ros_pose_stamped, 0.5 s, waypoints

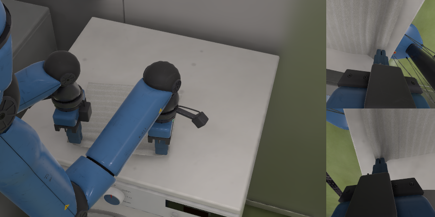R 450 -338 892, 0 0 -100, 99 17 0, 2. L 418 -130 890, 0 0 -100, -99 -17 0, 1. Camera -246 -562 1820, 65 21 -73, 31 -95 1
right_pose: {position: {x: 0.4497, y: -0.3380, z: 0.8923}, orientation: {x: 0.644, y: 0.765, z: -0.002, w: 0.000}}
right_gripper: {position: 0.0017}
left_pose: {position: {x: 0.4178, y: -0.1298, z: 0.8900}, orientation: {x: 0.764, y: -0.645, z: 0.001, w: 0.000}}
left_gripper: {position: 0.0013}

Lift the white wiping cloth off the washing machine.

right_pose: {position: {x: 0.4718, y: -0.3351, z: 0.9073}, orientation: {x: 0.644, y: 0.765, z: -0.001, w: -0.001}}
right_gripper: {position: 0.0033}
left_pose: {position: {x: 0.4390, y: -0.1255, z: 0.9059}, orientation: {x: 0.766, y: -0.643, z: -0.002, w: 0.002}}
left_gripper: {position: 0.0030}
